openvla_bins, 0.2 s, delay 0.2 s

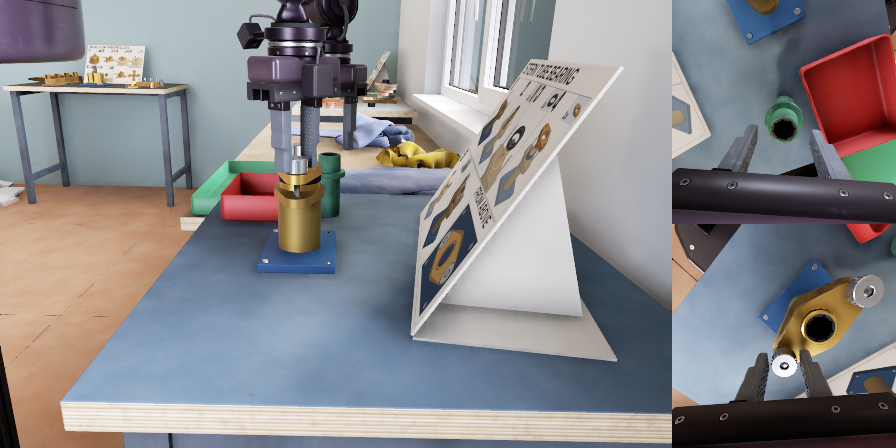R -49 -79 652, -2 95 31, 64 -23 73, 34. L -10 -140 884, -2 95 31, -88 -16 45, 58. Base. Camera 273, 2 -95 -31

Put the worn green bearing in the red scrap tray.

128 128 128 128 128 128 0 128 128 128 128 128 128 134 128 128 128
